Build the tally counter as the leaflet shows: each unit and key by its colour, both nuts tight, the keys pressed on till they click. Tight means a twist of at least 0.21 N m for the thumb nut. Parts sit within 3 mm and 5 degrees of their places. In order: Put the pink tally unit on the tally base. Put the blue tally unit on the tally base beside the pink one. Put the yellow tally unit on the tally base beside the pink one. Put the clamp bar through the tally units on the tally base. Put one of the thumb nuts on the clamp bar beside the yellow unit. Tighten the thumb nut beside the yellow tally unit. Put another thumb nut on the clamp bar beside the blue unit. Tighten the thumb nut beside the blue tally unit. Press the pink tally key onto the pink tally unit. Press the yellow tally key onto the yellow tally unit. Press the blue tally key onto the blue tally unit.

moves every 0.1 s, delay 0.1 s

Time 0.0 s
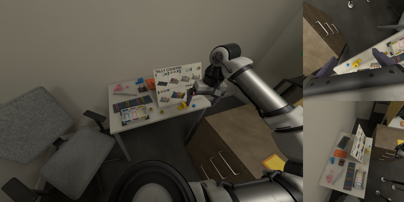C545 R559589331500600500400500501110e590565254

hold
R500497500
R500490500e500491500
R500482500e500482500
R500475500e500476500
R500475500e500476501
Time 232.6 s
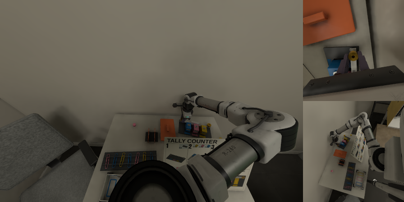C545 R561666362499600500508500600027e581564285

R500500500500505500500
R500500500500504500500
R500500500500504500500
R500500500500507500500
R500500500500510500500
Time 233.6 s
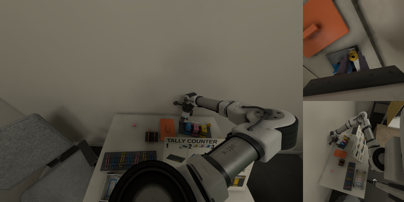C544 R562665363500600500535500594027e583562287

R500500500500512500500
R500500500500512500500
R500500500500511500500
R500500500500511500500
R500500500500510500500
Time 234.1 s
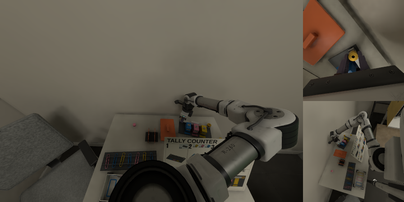C544 R562665363500600500554500584027e582561287

R500500500500506500500
hold
hold
R500500500500504500500
R500500500500518500500
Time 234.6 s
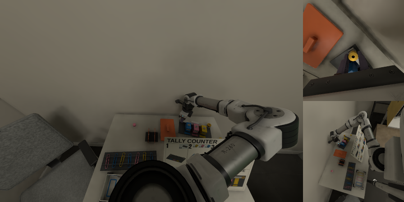C544 R562665362500600500560500580027e582560287

R499500500500533500500
R499500500500540500500
R501500501499494500500
hold
hold
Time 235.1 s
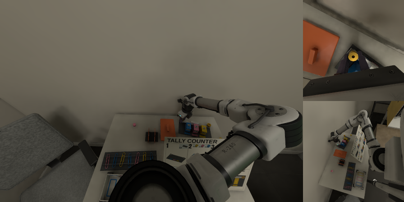C545 R560664363501600502574498567027e580557287

hold
hold
R500500500500500500515
hold
hold
hold
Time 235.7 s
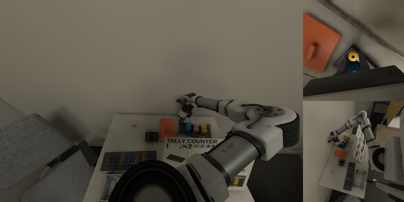C545 R560666361500600501573499568036e580560286

hold
hold
R500500501500487500500
R500500501500465500500
R499500502500449500500
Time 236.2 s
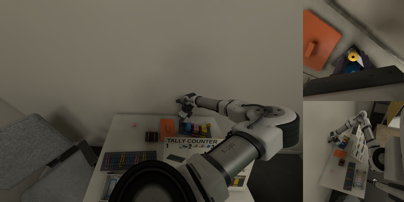C544 R562665362500600501563499577042e582559287

R499501501500443500500
R499501501500442500500
R500500500500454500500
R500500500500476500500
R500500501
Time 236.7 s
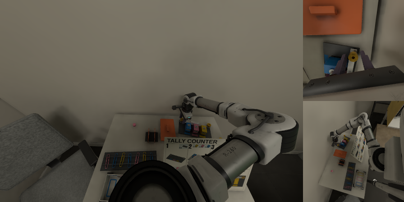C545 R560666361499600501478499597042e582565284

R500500501
hold
R500500500500500500500
hold
hold
R500500500500500500495
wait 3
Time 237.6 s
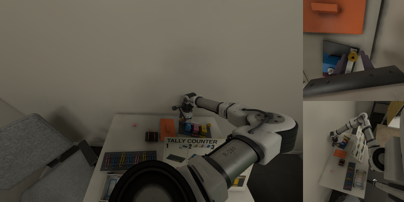C545 R560666362499600501477499597042e582565284

R500500500500500500495
hold
R500500500500500500495
hold
R500500501500500500495
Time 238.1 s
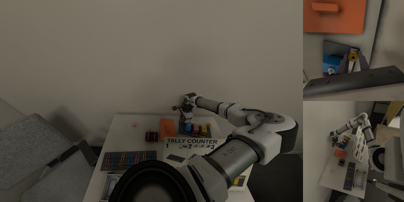C544 R561665363499600501477499597027e584564285

hold
hold
hold
R500500500
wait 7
R500500500500503500500
R500500500500507500500
R500500500500510500500
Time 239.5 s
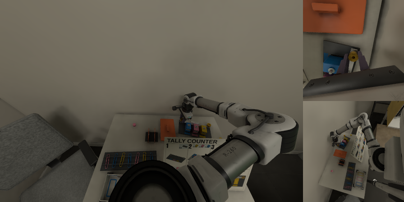C544 R561665363499600500478499598027e584564285

R500500500500511500500
R500500501500511500500
R500500501500511500500
R500500501500511500500
R500500500500512500500
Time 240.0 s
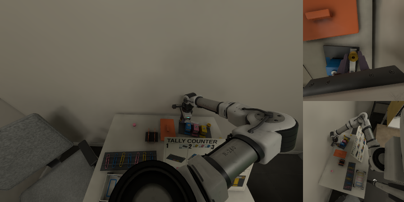C544 R561665363499600500497500600027e583563286

R500500500500512500500
R500500500500511500500
R499500500500511500500
R499500500500511500500
R499500500500511500500
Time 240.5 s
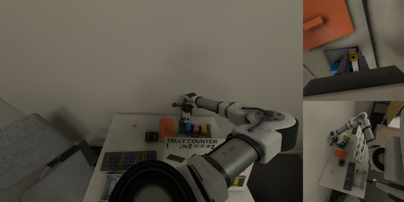C544 R561665362500600501517500599027e583562286

R500500500500511500500
R500500500500511500500
R500500500500512500500
R499500500500512500500
R499500500500511500500
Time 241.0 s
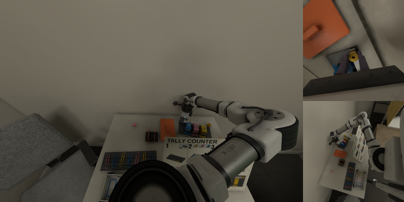C544 R561665362500600501537500593027e583562286

R500500500500511500500
R500500500500511500500
R500500500500511500500
R500500500500511500500
R500500500500511500500
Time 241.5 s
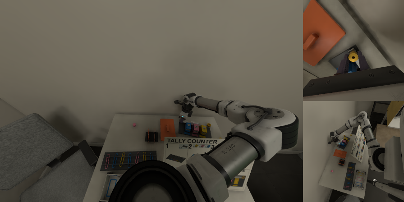C544 R561665362500600501555500584027e582561287

R500500500500511500500
R500500500500509500500
hold
hold
hold
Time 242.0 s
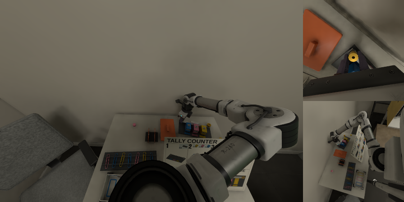C544 R561665362500600501567500574027e582560287

R500500500500500500515
hold
hold
hold
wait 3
R500500500500487500500
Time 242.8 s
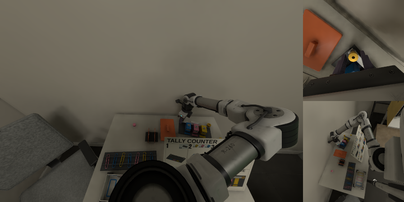C544 R561665362500600501567500574042e582560287

R500500500500465500500
R499500500500448500500
R499500500500442500500
R500500500500441500500
R500500500500454500500
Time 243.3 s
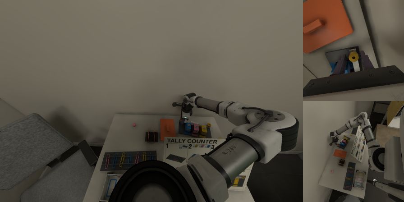C545 R560666361500600501511499599042e581564284

R500500501500476500500
hold
hold
hold
hold
R500500500500500500495
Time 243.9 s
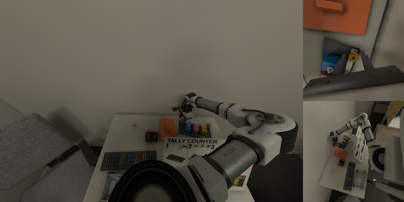C545 R560666361499600500469499595042e582566284

hold
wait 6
R500500500500500500495
hold
R500500500500500500495
hold
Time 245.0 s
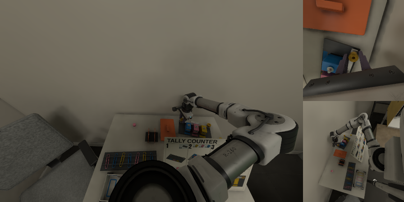C544 R561665362499600500469499595032e584565285

R500500500500500500495
hold
hold
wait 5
R500500500500508500500
R500500500500523500500
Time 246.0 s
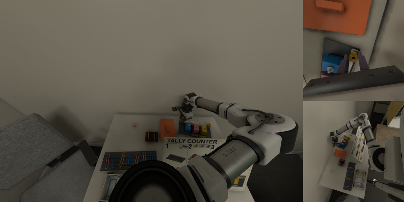C544 R561665362499600500469500595027e584565285

R500500500500534500500
R500500500500537500500
R500500500500538500500
R500500500500538500500
R500500500500538500500
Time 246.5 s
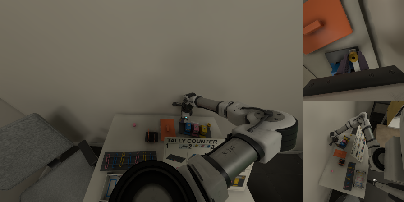C544 R561665362500600501529500596027e583563286

R500500500500535500500
R500500500500523500500
hold
hold
hold
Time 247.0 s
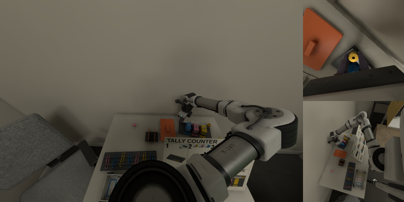C545 R560666361500600501565500576027e580562286

R500500500500500500515
hold
hold
hold
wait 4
R500500500500487500500
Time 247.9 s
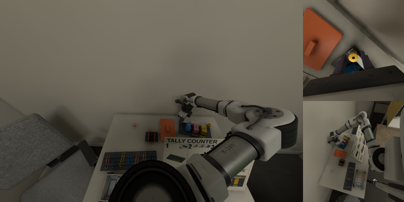C544 R561665362500600501565500576042e582561287

R500500500500465500500
R500500500500448500500
R500500500500442500500
R500500500500441500500
R500500500500454500500
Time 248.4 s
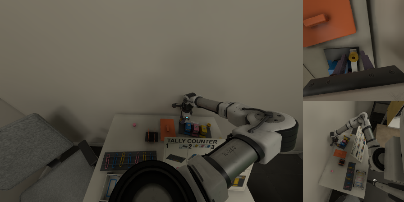C544 R561665362500600500496500600042e583563286

R500500500500476500500
hold
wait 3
R500500500500500500495
hold
hold
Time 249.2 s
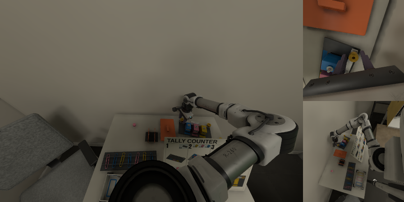C544 R561665362499600500465499594042e584565285

hold
R500500500500500500495
hold
R500500500500500500495
hold
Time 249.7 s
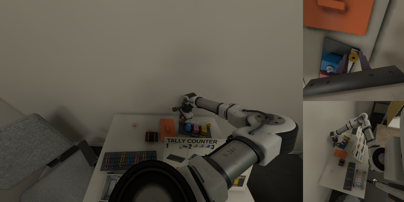C544 R561665362500600500465499594032e584565285

R500500500500500500495
hold
hold
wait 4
R500500500500509500500
R500500500500524500500
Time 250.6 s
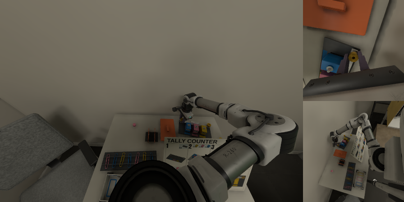C544 R561665362499600500466499594027e584565285

R500500500500535500500
R500500500500538500500
R500500500500539500500
R500500500500539500500
R500500500500539500500
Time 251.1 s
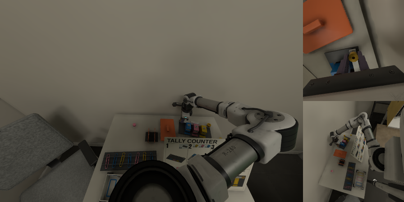C545 R560666361500600501528499596027e581564285

R500500500500537500500
R500500500500524500500
hold
hold
hold
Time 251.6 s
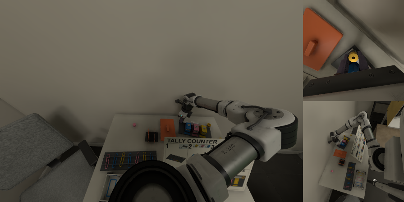C545 R560666361500600501565499576027e581562285

R500500500500500500515
hold
hold
hold
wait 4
R500500500500488500500
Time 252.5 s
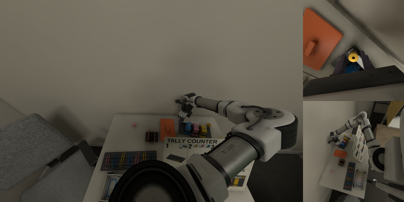C544 R561665362500600501565499576042e582561287

R500500500500466500500
R500500500500450500500
R500500500500444500500
R500500500500443500500
R500500500500455500500
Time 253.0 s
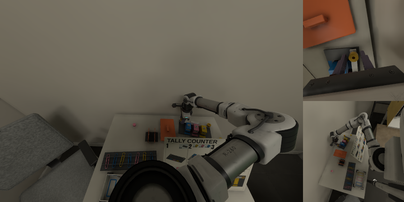C544 R561665362500600501499499600042e583564286

R500500500500477500500
hold
hold
R499500500500500500500
hold
hold
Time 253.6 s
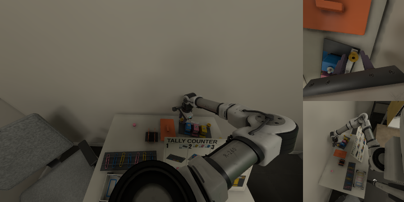C544 R561665362500600501469499595042e584565285

hold
R500500500500500500495
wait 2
R500500500500500500495
hold
R500500500500500500495
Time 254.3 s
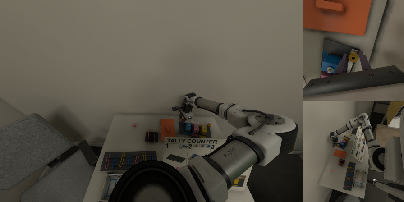C544 R561665362500600501469499595033e584565285

hold
R500500500500500500495
hold
hold
hold
R500500500500500500495
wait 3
R500500501500508500500
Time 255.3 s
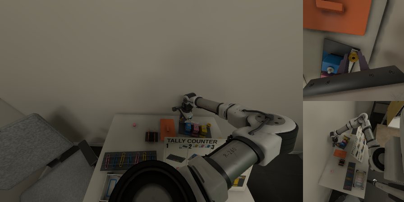C544 R561665362500600500469499595027e584565285

R500500501500523500500
R500500501500534500500
R500500500500538500500
R500500500500538500500
R500500500500538500500
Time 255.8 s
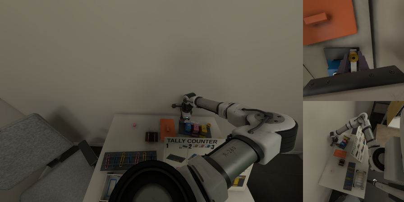C544 R561665363500600501510499600027e583564286

R500500500500538500500
R500500500500535500500
R500500500500522500500
R500500500500509500500
hold
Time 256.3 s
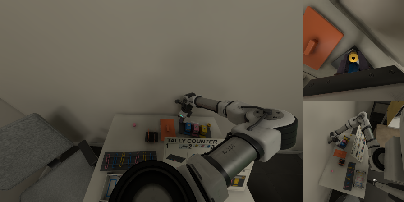C544 R561665363500600501564499577027e582562287

hold
R500500500500500500515
hold
hold
hold
hold
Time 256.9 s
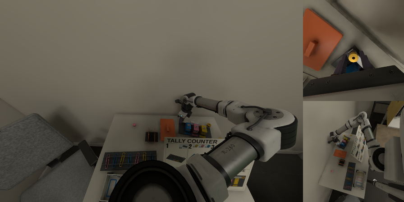C545 R560666361500600501565499576042e581563286

hold
R500500500500487500500
R500500500500465500500
R500500500500448500500
R501500500500442500500
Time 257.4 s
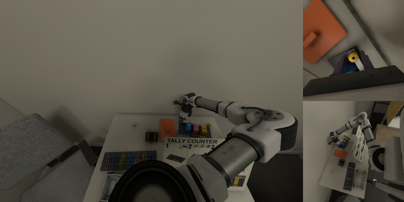C545 R559666361500600501538499592042e581563285

R501500500500441500500
R500500500500454500500
R500500500500476500500
hold
R500500500
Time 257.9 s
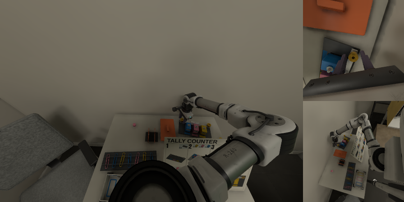C544 R561665363499600501466499594042e584565285

hold
hold
R500500500500500500495
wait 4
R500500500500500500495
hold
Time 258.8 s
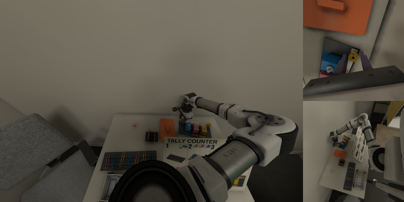C544 R561665363499600501466499594037e584565285

R500500500500500500495
hold
R500500500500500500495
hold
hold
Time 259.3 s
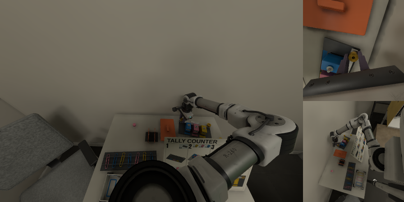C544 R561665362499600501466499594027e584565285

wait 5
R499500500500508500500
R499500500500523500500
R500500500500535500500
R500500500500539500500
R500500500500539500500
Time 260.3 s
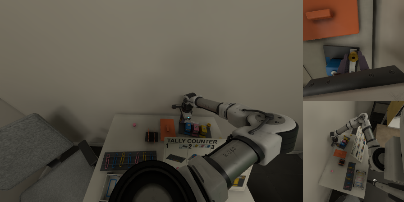C544 R561665362500600501501499600027e584565285

R499500500500539500500
R499500500500539500500
R500500500500537500500
R500500500500524500500
hold
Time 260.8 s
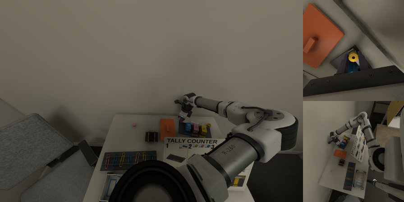C544 R561665362500600501563499578027e583562286

hold
hold
R500500500500500500515
hold
hold
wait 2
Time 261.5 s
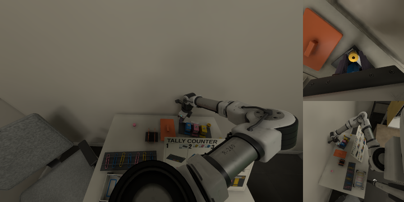C544 R561665362500600501565499576041e583562286

hold
hold
R500500500500487500500
R500500500500465500500
R500500500500448500500
R500500500500442500500
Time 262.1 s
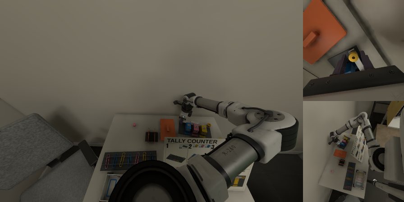C545 R560666361500600501538499592042e581564285

R500500500500441500500
R500500500500454500500
R500501500500476500500
hold
hold
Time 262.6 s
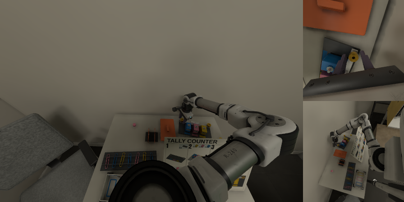C544 R561665362499600501466499594042e584566285

hold
hold
R500500500500500500495
hold
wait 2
R500500500500500500495
